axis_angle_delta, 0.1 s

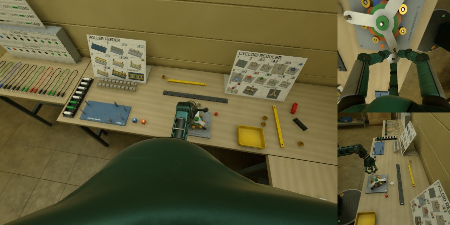R 472 -143 101, 0 0 -100, -81 58 0, 23, tips 0 -19 152, 17 10 152, -18 11 152. Base. Camera 95 -5 902, 48 -4 -88, -8 -100 0

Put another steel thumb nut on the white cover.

position: -0.3 -0.1 -0.5; rotation: 0.10 0.00 0.99 2.9; gripper: 0.8; thumb: 0.0 1.2 -0.6; index: -1.4 -0.9 -0.8; middle: 1.4 -0.9 -0.7
base: 0.0 0.0 0.0
